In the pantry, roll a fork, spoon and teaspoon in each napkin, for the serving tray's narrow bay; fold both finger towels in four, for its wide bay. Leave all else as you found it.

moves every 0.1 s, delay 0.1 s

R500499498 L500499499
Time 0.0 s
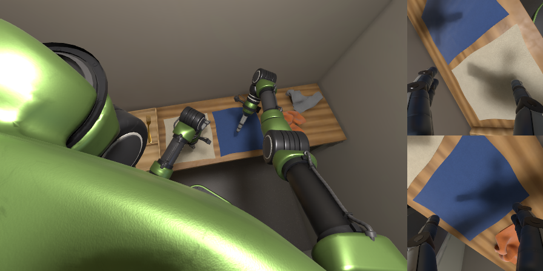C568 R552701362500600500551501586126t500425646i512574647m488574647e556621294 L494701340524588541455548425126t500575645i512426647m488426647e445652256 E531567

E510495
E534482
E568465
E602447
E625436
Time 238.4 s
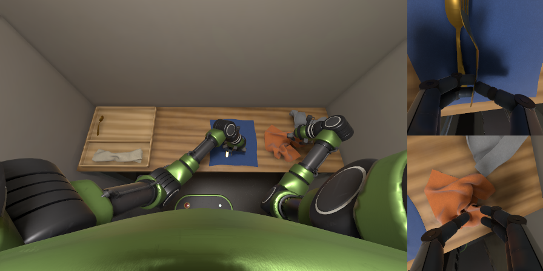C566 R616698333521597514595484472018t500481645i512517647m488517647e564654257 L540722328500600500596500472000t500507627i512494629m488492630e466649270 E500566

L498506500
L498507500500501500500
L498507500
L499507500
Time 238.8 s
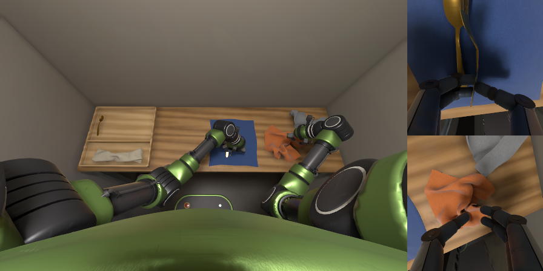C566 R616698333521597514595484472018t500481645i512517647m488517647e564654257 L539724328500600500596500472000t500507627i512494629m488492630e466649270 E500566

L499507500500501500500
L499507500
L499507500
L499506500500501500500
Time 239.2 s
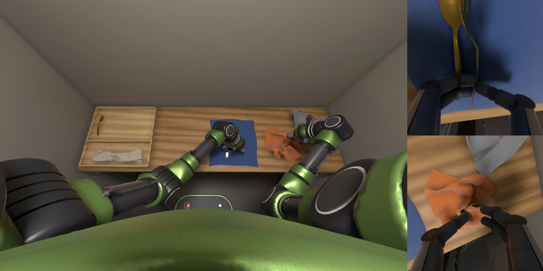C566 R616698333521597514595484472018t500481645i512517647m488517647e564654257 L539727329500600500596500471000t500507627i512494629m488492630e467649271 E500566

hold
L499499499500500500500
hold
hold
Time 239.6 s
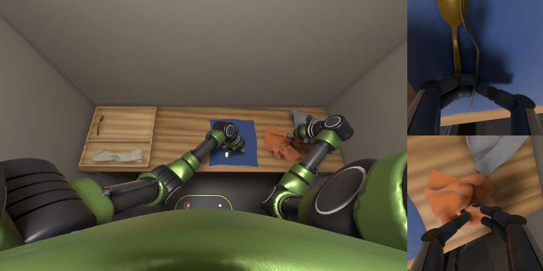C566 R616698333521597514595484472018t500481645i512517647m488517647e564654257 L540728329500600500596500470000t500507627i512494629m488492630e467649272 E500566

hold
hold
hold
Lt500494497m500505497
L500499499t500497499i500503498m500502499
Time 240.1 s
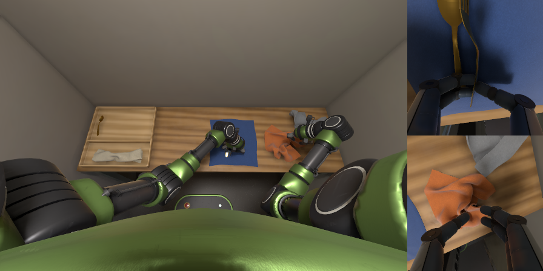C566 R616698333521597514595484472018t500481645i512517647m488517647e564654257 L539728329500600500596500471000t500507627i512494629m488492630e467649272 E500566

L501498498501501499500t500501500i500499500m500499500
L502497498t500502500i500498500m500498500
L502497498t500503500i500497500m500497500
L502497499t500504500i500497500m500496500
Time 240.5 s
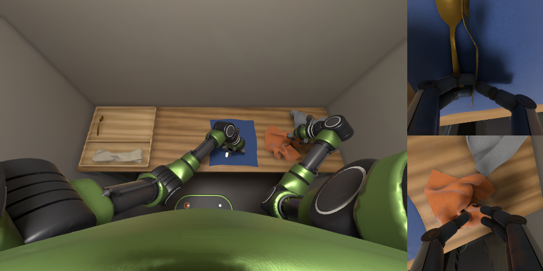C566 R616698333521597514595484472018t500481645i512517647m488517647e564654257 L540727328500600500595500470001t500509628i512492630m488491630e467649272 E500566

Lt500509500i500491500m500492500
Lt500508501i500492501
Li500493501m500495501
hold
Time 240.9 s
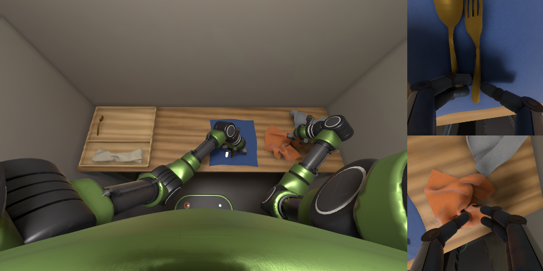C566 R616698333521597514595484472018t500481645i512517647m488517647e564654257 L541727329500600500595500470016t500517628i512485630m488484630e467649272 E500566

hold
L497489499502502500500
L493480500504504500500
L480474503507509501500
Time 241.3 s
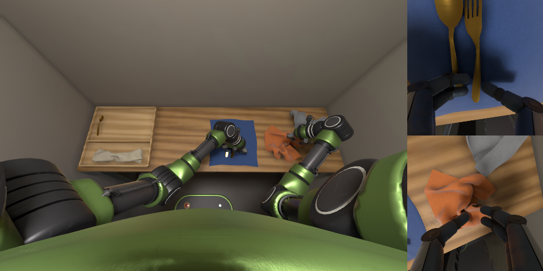C566 R616698333521597514595484472018t500481645i512517647m488517647e564654257 L540726329500600501595500469019t500518629i512482630m488482631e467649271 E500566

L467474506509515503500
L456478507511519504500
L451481507512522505500
L449485507512522505500
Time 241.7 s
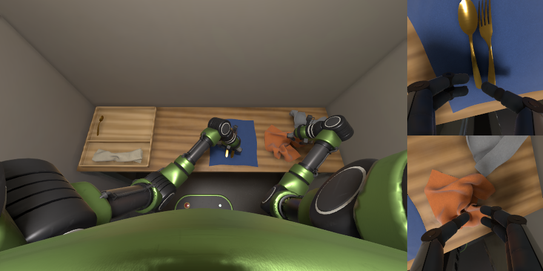C566 R616698333521597514595484472018t500481645i512517647m488517647e564654257 L531718331499599511589506455019t500518629i512482630m488482631e462651267 E500566

L448486507512523506500
L447487507512523506500
L446487507512523506500
L445488508512522506500
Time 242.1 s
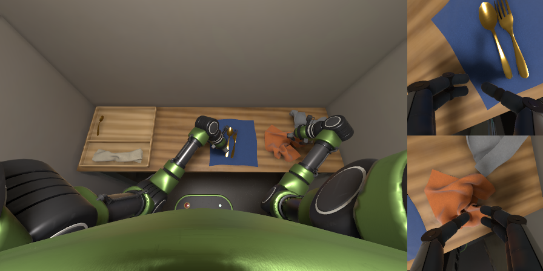C566 R616698333520597514595484472018t500481645i512517647m488517647e564654257 L515713334498597525575518436019t500518629i512482630m488482631e455653260 E500566

L445488509512522506500
L445489509511522507500
L445491509510523508500
L445493510508522510500
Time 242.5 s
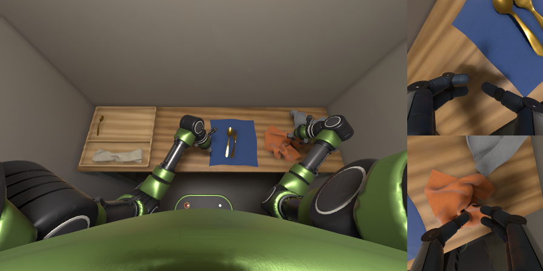C566 R616698333521597514595484472018t500481645i512517647m488517647e564654257 L498710337500593537556531423019t500518629i512482630m488482631e449654254 E500566

L448495509507521511500
L462497506505515509500
L478499503
hold
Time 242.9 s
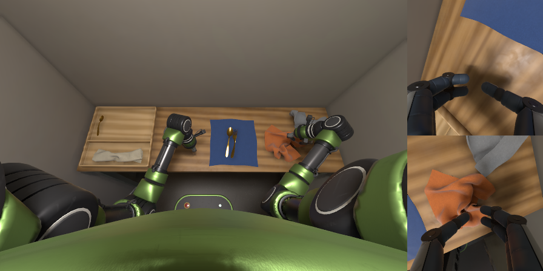C566 R616698333521597514595484472018t500481645i512517647m488517647e564654257 L483708340500590544535541416019t500518629i512482630m488482631e446654250 E500566

hold
hold
hold
L482497502502507504500t500509501i500491500m500491500
L465496506504514507500t500517504i500483504m500483504
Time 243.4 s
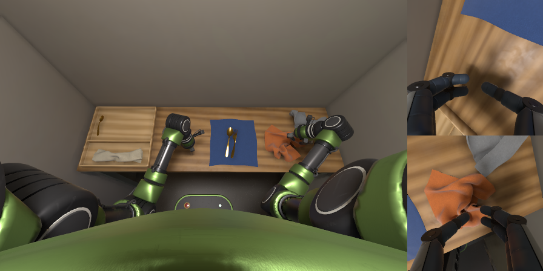C566 R616698333521597514595484472018t500481645i512517647m488517647e564654257 L482708340499590544533542416019t500518629i512482630m488482631e446654249 E500566

L451495508505519511500t500524515i500476515m500476515
L446495509506521512500t500523515i500475515m500475515
L445495509506522513500t500526511i500477510m500477510
L445494510506522513500t500526504i500475503m500475503
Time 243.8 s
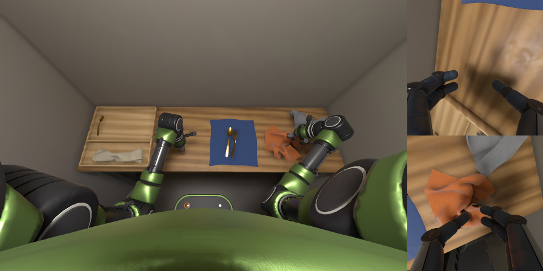C566 R616698333521597514595484472018t500481645i512517647m488517647e564654257 L470707343499587548515548414066t500542642i512458643m488459643e446654247 E500566

L444495510505522513500t500524501i500476501m500475501
L444495510504522513500t500516500m500482500
L445496510501523512500t500510500i500490500m500490500
L447497511497523512500m500497500
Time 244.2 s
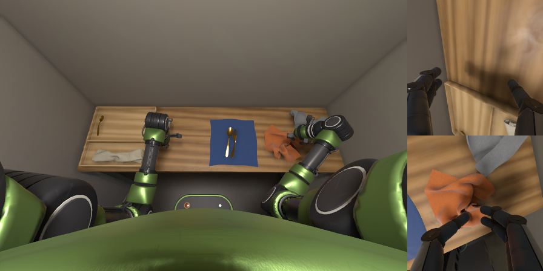C566 R616698333521597514595484472018t500481645i512517647m488517647e564654257 L453706346500584554488553416124t500571646i512430647m488429647e446654246 E500566

L449498511494523511500t500502500
L451500512492522511500
L452500511491522511500
L452500511491521511500
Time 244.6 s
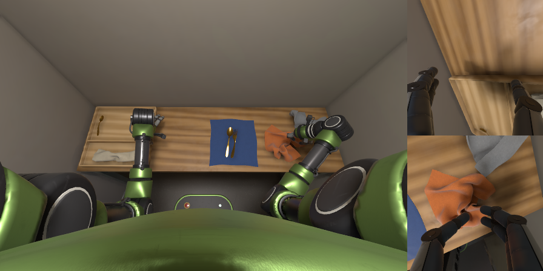C566 R616698333521597514595484472018t500481645i512517647m488517647e564654257 L437705350504587549461547421126t500575646i512426647m488426647e446654250 E500566

L452499511491521511500
L452499511491521511500
L453498512491522511500
L453499511490522511500
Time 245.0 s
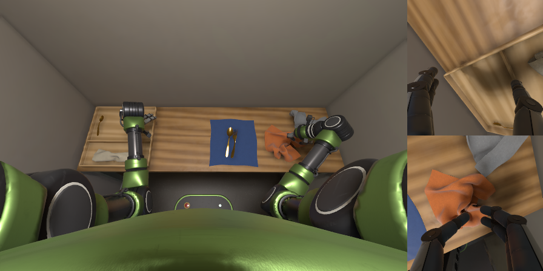C566 R616698333521597514595484472018t500481645i512517647m488517647e564654257 L422705354504592540438534429126t500575646i512426647m488426647e444654259 E500566

L451500511490522511500
L450501511490522510500
L448503510491523508500
L448505510491523506500
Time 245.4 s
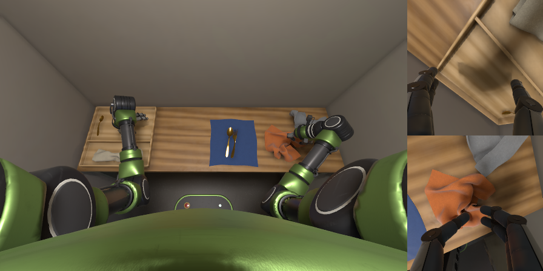C566 R616698333521597514595484472018t500481645i512517647m488517647e564654257 L407706357502596529420519443126t500575646i512426647m488426647e441652267 E500566

L448507509490524505500
L448508509490524504500
L448508508490524504500
L448508508490523504500
